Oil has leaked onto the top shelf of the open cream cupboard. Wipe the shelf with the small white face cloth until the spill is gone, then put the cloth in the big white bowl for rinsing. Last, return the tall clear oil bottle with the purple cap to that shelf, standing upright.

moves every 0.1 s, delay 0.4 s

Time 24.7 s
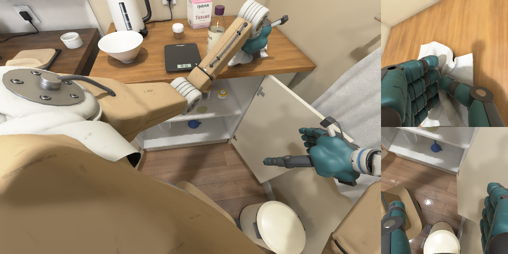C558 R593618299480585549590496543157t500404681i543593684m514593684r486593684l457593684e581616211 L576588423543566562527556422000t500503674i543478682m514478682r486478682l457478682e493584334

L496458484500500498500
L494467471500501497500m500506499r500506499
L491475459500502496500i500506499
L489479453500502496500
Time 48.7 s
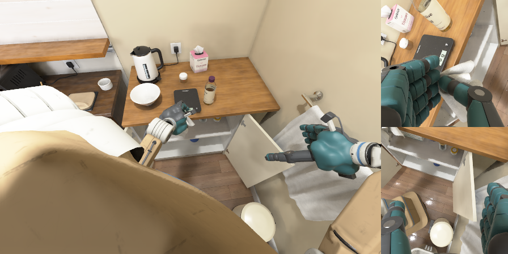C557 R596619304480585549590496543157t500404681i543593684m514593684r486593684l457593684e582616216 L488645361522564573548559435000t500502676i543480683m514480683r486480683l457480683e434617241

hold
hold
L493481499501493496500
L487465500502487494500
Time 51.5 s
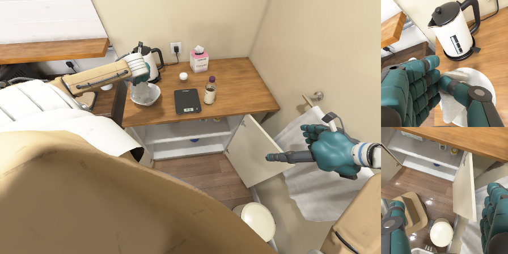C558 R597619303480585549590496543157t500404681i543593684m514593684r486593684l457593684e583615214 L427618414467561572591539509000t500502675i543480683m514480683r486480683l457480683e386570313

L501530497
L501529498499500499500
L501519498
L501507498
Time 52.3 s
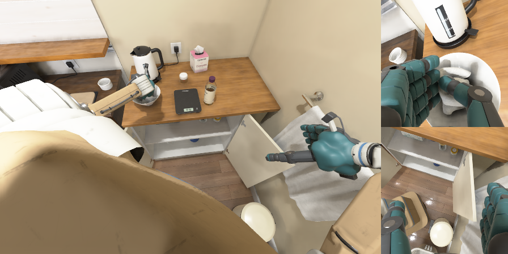C558 R596619303480585549590496543157t500404681i543593684m514593684r486593684l457593684e583615214 L427643414468564570592538508000t500502675i543480683m514480683r486480683l457480683e396593303

L500497498t500494497i500506498m500506498r500506498l500506498
L500496498t500516505i500489502m500489502r500489502l500489502
L500495498t500550509i500470504m500470504r500470504l500470504
L500494499t500568505i500450500m500450500r500450500l500450500
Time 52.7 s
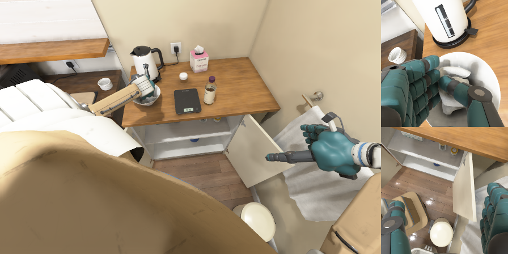C558 R596619303480585549590496543157t500404681i543593684m514593684r486593684l457593684e583616214 L427644414468564570592538508000t500502675i543480683m514480683r486480683l457480683e396593303

L500490499t500559501
L500482499t500538498i500474497m500474497r500474497l500474497
L500470499t500523496
L501461499
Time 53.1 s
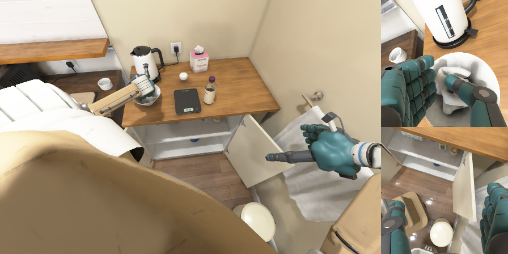C558 R596619303480585549590496543157t500404681i543593684m514593684r486593684l457593684e583616214 L427643414468564570592538508035t500524682i543462686m514462686r486462686l457462686e396592303

L504458498499501500500
L510460496499502499500t500504499
L524467493500504498500
L538473490501506497500
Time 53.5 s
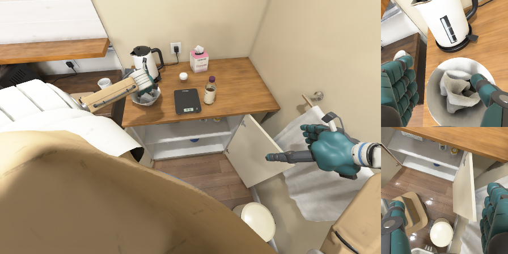C558 R596619303480585549590496543157t500404681i543593684m514593684r486593684l457593684e583616214 L427633414468564570592537508115t500570682i543429684m514429684r486429684l457429684e392587306

L544475489501507496500
L544476489501507495500
L544477489501508494500
L544476489501508494500
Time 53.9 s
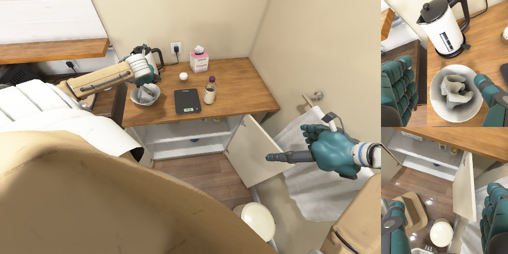C558 R597619303480585549590496543157t500404681i543593684m514593684r486593684l457593684e583615214 L435618412473565571594535503121t500575680i543428684m514428684r486428684l457428684e387574313

L543476489500508495500
L543476489500509495500
L544476488500509494500
L543476488500508494500
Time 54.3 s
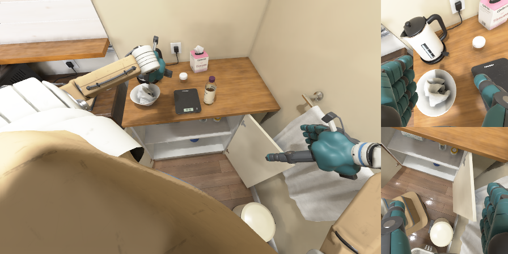C558 R596619303480585549590496543157t500404681i543593684m514593684r486593684l457593684e583616214 L455608408487565575596528493121t500575680i543428684m514428684r486428684l457428684e392577317

L543476488500508494500
L543476489500509493500
L543476489500509493500
L543476488500509493500
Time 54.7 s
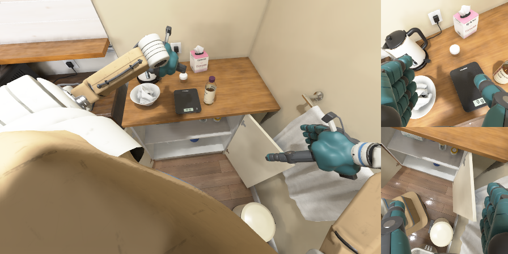C558 R596619303480585549590496543157t500404681i543593684m514593684r486593684l457593684e583616214 L474599404501566575596520481121t500575680i543428684m514428684r486428684l457428684e401583322

L543476488500509494500
L543476488500509494500
L543477488500509493500
L540478489500509493500
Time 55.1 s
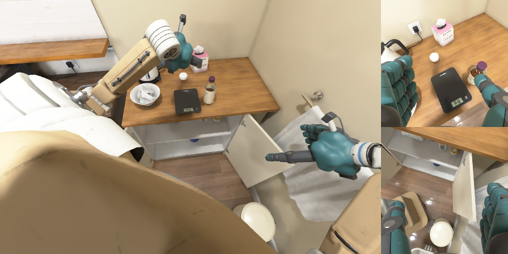C558 R596619303480585549590496543157t500404681i543593684m514593684r486593684l457593684e582616214 L494589399518565574594511468121t500575680i543428684m514428684r486428684l457428684e414589327

L524486492
L507493496500502499500
hold
hold
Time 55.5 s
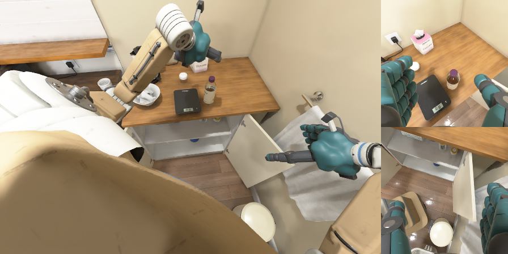C558 R596619303480585549590496543157t500404681i543593684m514593684r486593684l457593684e582616214 L513579395534562570590502456121t500575680i543428684m514428684r486428684l457428684e431594332

hold
hold
R501500498 L501500498
R500504498e501504503 L501503498e504506500
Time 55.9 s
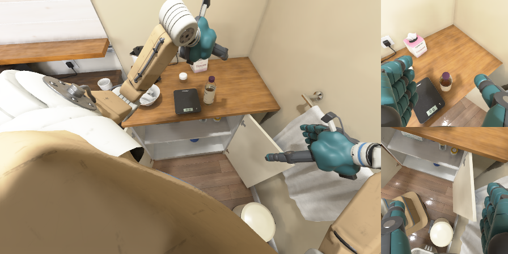C558 R596618303480585549590496543157t500404681i543593684m514593684r486593684l457593684e582616214 L517577394537562569588500453121t500575680i543428684m514428684r486428684l457428684e436594334

R500509498e502510503 L500508499e503511501
R500514499e502515503 L499514499e503516501
R500518499e501518503 L499518498e503521499
R500523498e499520501 L500522498e504525497
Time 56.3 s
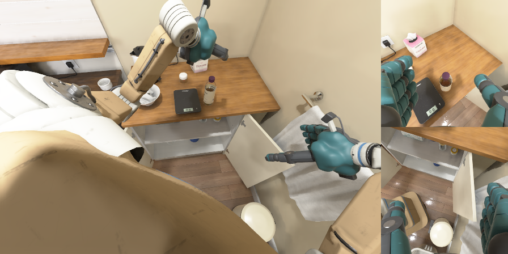C558 R596619303480585549590496543157t500404681i543593684m514593684r486593684l457593684e582616214 L517577394537562569588500453121t500575680i543428684m514428684r486428684l457428684e436594333

R500523498e499521501 L500522498e504525496
R500522498e500520501 L500522498e504524497
R500520498e501519502 L500519498e504522499
R500518498e502519503 L500517498e504520501
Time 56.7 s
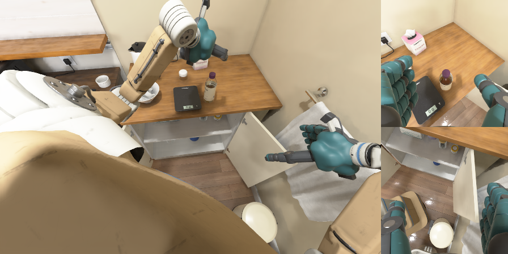C558 R596619303480585549590496543157t500404681i543593684m514593684r486593684l457593684e581615214 L517578394537562569588500453121t500575680i543428684m514428684r486428684l457428684e436593333

R500517498e503519503 L500517498e504520501
R500518499e502519503 L500518498e504521500
R501518499e502519503 L500518498e504521501
R500519498e503519502 L500518499e503521501
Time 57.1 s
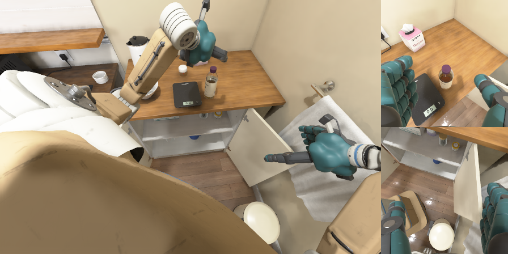C558 R596621303480585549590496543157t500404681i543593684m514593684r486593684l457593684e580615214 L517579394537562569588500453121t500575680i543428684m514428684r486428684l457428684e436595332

R500519498e502520502 L500518499e503521501
R500520498e502520502 L500519498e503521500
R500520499e501520502 L500520498e503523499
R500520498e502519502 L500519498e503522500
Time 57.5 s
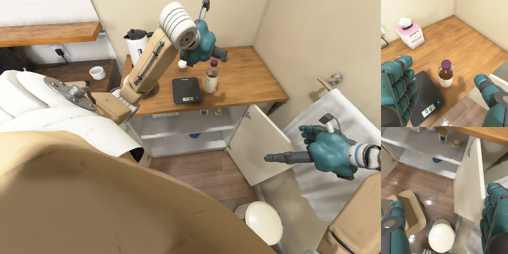C558 R596620303480585549590496543157t500404681i543593684m514593684r486593684l457593684e581615214 L517579394537562569588500453121t500575680i543428684m514428684r486428684l457428684e436594332

R500519498e502519502 L500518498e503521501
R500518498e502519502 L500517499e503520501
R500518499e502519503 L500517499e503520501
R500518499e503519503 L500517498e503520502
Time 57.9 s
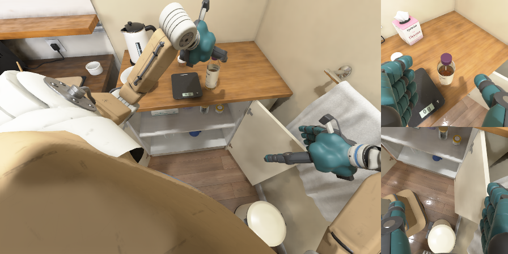C558 R595620303480585549590496543157t500404681i543593684m514593684r486593684l457593684e580615214 L517579394537562569588500453121t500575680i543428684m514428684r486428684l457428684e436594332

R500517499e504519503 L500516498e503519503
R501513498e507518504 L500512499e503516506
R500507498e506512504 L500507499e503511505
R500502499
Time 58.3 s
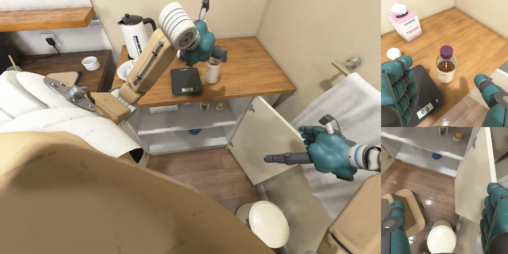C558 R595620302480585549590496543157t500404681i543593684m514593684r486593684l457593684e580615213 L517579393537562569588500453121t500575680i543428684m514428684r486428684l457428684e435594332

hold
hold
hold
R500499499
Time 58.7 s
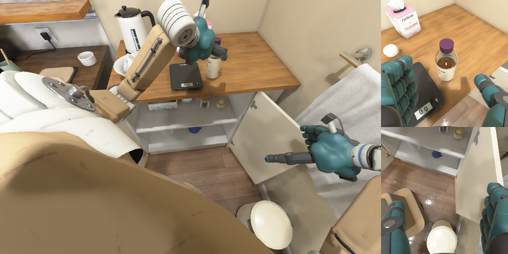C558 R595618302480585549590496543157t500404681i543593684m514593684r486593684l457593684e582616213 L516576393537562569588500453121t500575680i543428684m514428684r486428684l457428684e434593334

L500501499t500498500i500501500m500501500r500501500l500501500
L505512507t500495500i500504500m500504500r500504500l500504500
L511525516500500499500
L514530521t500495500i500504500m500504500r500504500l500504500
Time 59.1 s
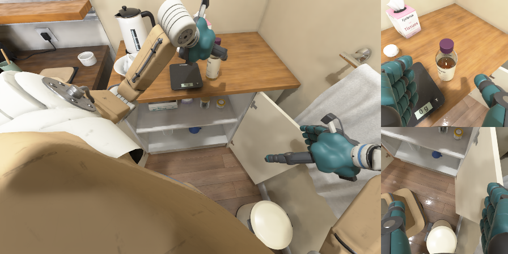C558 R595618302480585549590496543157t500404681i543593684m514593684r486593684l457593684e582616214 L516577393537562569588500453121t500575680i543428684m514428684r486428684l457428684e435593334

L513530521t500495500i500504500m500504500r500504500l500504500
L512525520t500495500i500504500m500504500r500504500l500504500
L511520519t500495500i500504500m500504500r500504500l500504500
L511516518t500495500i500504500m500504500r500504500l500504500
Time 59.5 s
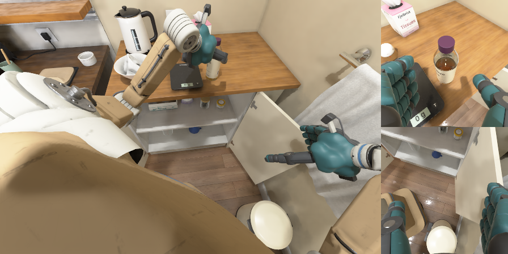C558 R595618302480585549590496543157t500404681i543593684m514593684r486593684l457593684e582616214 L520584398537562569588500453115t500571680i543431684m514431684r486431684l457431684e438598330

L511514517t500494500i500504500m500504500r500504500l500504500
L507508510t500494500i500505500m500505500r500505500l500505500
L502501502t500495500i500505500m500505500r500505500l500505500
Lt500494500i500505500m500505500r500505500l500505500
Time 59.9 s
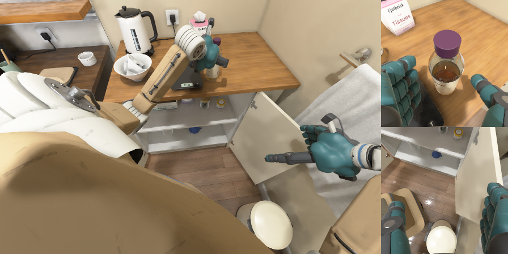C558 R595618302480585549590496543157t500404681i543593684m514593684r486593684l457593684e582616214 L525596408537562569588500453106t500567680i543435684m514435684r486435684l457435684e444603325

Lt500494500i500505500m500505500r500505500l500505500
Li500505500m500505500r500505500l500505500
Lt500495500i500505500m500505500r500505500l500505500
Lt500495500i500505500m500505500r500505500l500505500
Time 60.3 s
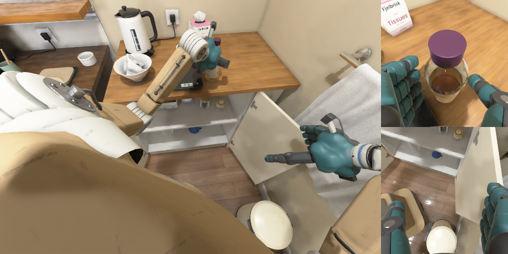C558 R595618302480585549590496543157t500404681i543593684m514593684r486593684l457593684e581616213 L527599412537562569588500453095t500562680i543441684m514441684r486441684l457441684e447604324

Lt500495500i500505500m500505500r500505500l500505500
Lt500495500i500505500m500505500r500505500l500505500
Lt500495500i500505500m500505500r500505500l500505500
Lt500495500i500505500m500505500r500505500l500505500
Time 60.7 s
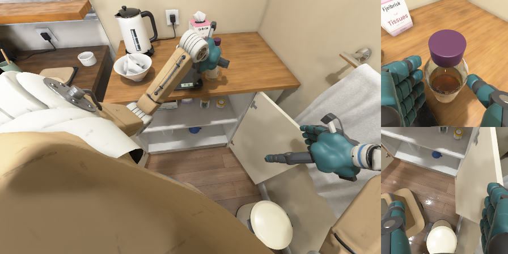C558 R595618302480585549590496543157t500404681i543593684m514593684r486593684l457593684e582616214 L527599412537562569588500453084t500556680i543446684m514446684r486446684l457446684e447604324

Lt500495500i500505500m500505500r500505500l500505500
Lt500499500i500505500m500505500r500505500l500505500
Li500505500m500505500r500505500l500505500
Lt500501500i500505500m500505500r500505500l500505500
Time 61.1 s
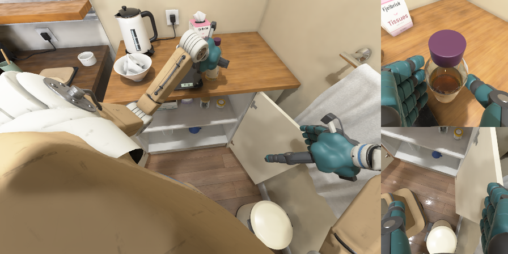C558 R595618302480585549590496543157t500404681i543593684m514593684r486593684l457593684e582616214 L527599412537562569588500453074t500552680i543452684m514452684r486452684l457452684e447604324

Li500505500m500505500r500505500l500505500
Li500505500m500505500r500505500l500505500
Li500506500m500500499r500506500l500506500
Li500506500m500499500r500501500l500506500
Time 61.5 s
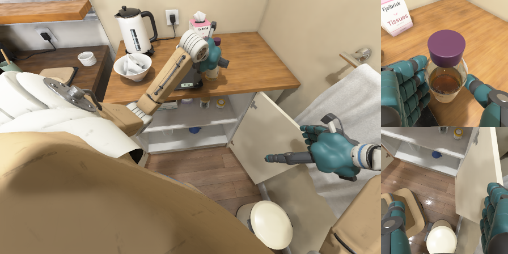C558 R595618302480585549590496543157t500404681i543593684m514593684r486593684l457593684e581616214 L527599412538562569588500453067t500550680i543457684m514457684r486457684l457457684e447605324

Li500506500l500506500
hold
hold
Li500506499l500506499
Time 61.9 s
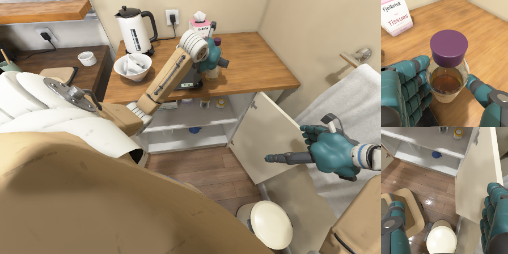C558 R595618302480585549590496543157t500404681i543593684m514593684r486593684l457593684e582616214 L527599412537562569588500453064t500552680i543462684m514462684r486462684l457462684e447604324

hold
hold
hold
Li500501500m500501500r500501500l500501500
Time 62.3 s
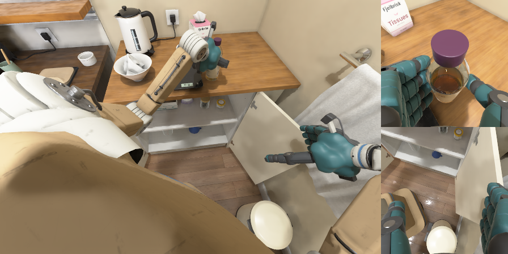C558 R595618302480585549590496543157t500404681i543593684m514593684r486593684l457593684e582616214 L527599412537562569588500453064t500552680i543462684m514462684r486462684l457462684e447604324

Lt500491499i500504499m500504499r500504499l500504499
Lt500483497i500508498m500508498r500508498l500508498
Lt500477497i500510498m500510498r500510498l500510498
L500496498t500479497
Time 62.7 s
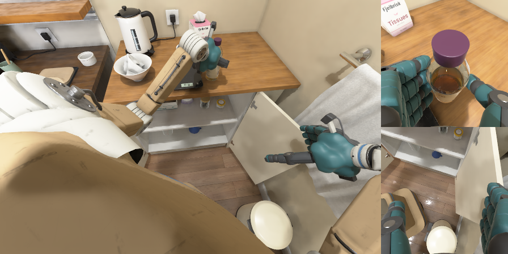C558 R595618302480585549590496543157t500404681i543593684m514593684r486593684l457593684e582616214 L527599412537562569588500453064t500552680i543463684m514463684r486463684l457463684e447604324

L499488497t500479497i500510498m500510498r500510498l500510498
L498478496
L498473495t500479497i500510498m500510498r500511498l500510498
L498475494
